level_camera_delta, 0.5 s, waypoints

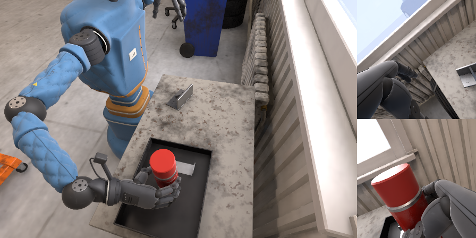R -56 511 195, 56 50 66, 77 -1 -64, 57, tips 18 8 124, 27 80 125, 6 81 124, -16 79 120. L -57 330 803, 0 100 0, -97 0 26, 96, tips 17 13 122, 29 -106 123, 6 -107 125, -18 -107 121. Camera 1439, -4 79 62, 100 5 0

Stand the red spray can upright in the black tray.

R501504501500500500485t501521498i499488499m500493499r500498500 L500500500500500500500
